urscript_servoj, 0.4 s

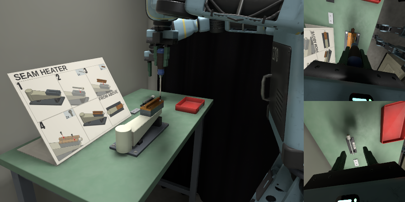R joints 103 36 -111 60 -77 78 -62, 579 -338 1010, -1 0 -100, -99 10 1, 52. L joints 106 -4 -92 66 -82 91 -30, 462 -83 1115, 1 0 -100, -98 18 -1, 29. Torso joints 519. Base. Camera 206 681 1239, 34 -88 -33, -93 -36 1
servoj([1.7925, 0.6203, -1.9336, 1.0405, -1.3375, 1.3586, -1.0875]) # right
rq_move(134) # right
servoj([1.8487, -0.0776, -1.5990, 1.1506, -1.4253, 1.5920, -0.5240]) # left
rq_move(187) # left
set_torso([0.519])
set_base([0.000, 0.000, 0.0000])

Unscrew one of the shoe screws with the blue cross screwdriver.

servoj([1.7916, 0.6196, -1.9338, 1.0396, -1.3373, 1.3584, -1.0877]) # right
servoj([1.8262, -0.0851, -1.5661, 1.1299, -1.4563, 1.6165, -1.4399]) # left
rq_move(255) # left
